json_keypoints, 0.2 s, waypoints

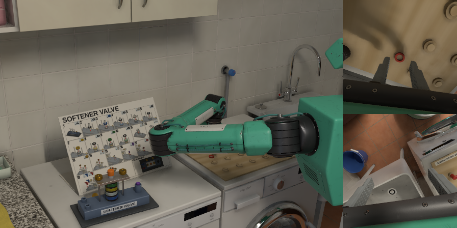R 460 -333 216, 0 0 -100, 0 100 0, 110. L 549 293 50, 0 0 -100, -84 -54 0, 40. Base. Camera -1030 911 869, 90 -25 -37, -26 -97 2
{"right": {"points": [460.7, -333.3, 336.0, 460.5, -398.2, 216.0, 460.5, -268.2, 216.0]}, "left": {"points": [549.1, 294.0, 170.5, 524.3, 277.1, 50.5, 574.6, 309.8, 50.5]}, "base": [0.0, 0.0, 0.000]}

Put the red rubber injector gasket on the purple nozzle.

{"right": {"points": [460.5, -333.2, 336.0, 460.3, -398.1, 216.0, 460.3, -268.1, 216.0]}, "left": {"points": [550.1, 293.9, 159.7, 525.3, 277.0, 39.7, 575.5, 309.7, 39.7]}, "base": [-0.1, 0.2, 0.000]}
